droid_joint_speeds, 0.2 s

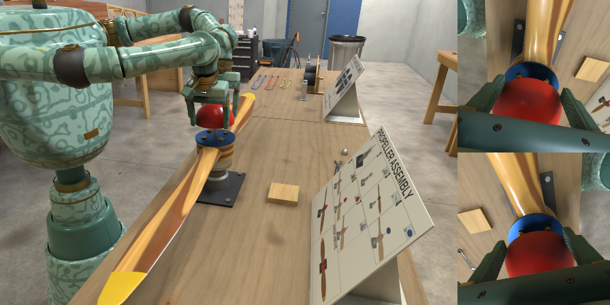R joints 92 -6 -79 42 -125 108 92, 563 50 1105, -4 20 -98, -98 -18 0, 86. L joints 108 31 -109 81 -94 84 122, 545 147 1103, 4 -20 -98, 98 19 0, 85. Torso joints 410. Base. Camera 967 -705 1433, -37 82 -44, 91 42 0

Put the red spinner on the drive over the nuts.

[-0.07, 0.00, 0.00, 0.01, -0.01, -0.06, 0.02, 0.23, -0.08, 0.00, 0.01, 0.00, -0.04, -0.05, 0.02, 0.23, 0.011, 0.000, 0.000, 0.00]
